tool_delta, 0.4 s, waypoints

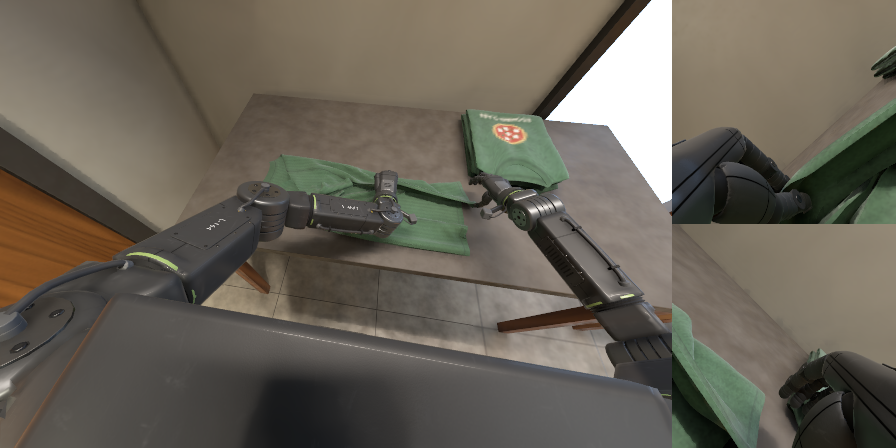R 415 537 415, -1 94 34, -1 -34 94, 56, tips 10 7 104, 18 76 105, 3 76 105, -11 76 102, -24 77 91. L 163 549 470, 10 77 64, -13 64 -75, 0, tips 21 -36 105, 16 -47 107, 4 -38 104, -10 -38 102, -23 -40 92. Base. Camera 586, 0 86 50, 100 0 0

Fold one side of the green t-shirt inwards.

R499500500500500500492t501503501i500495500m500495500r500495500l500493501 L499499500500500500500t493481491i500514495m499501499r500500500l500500500 B500500500
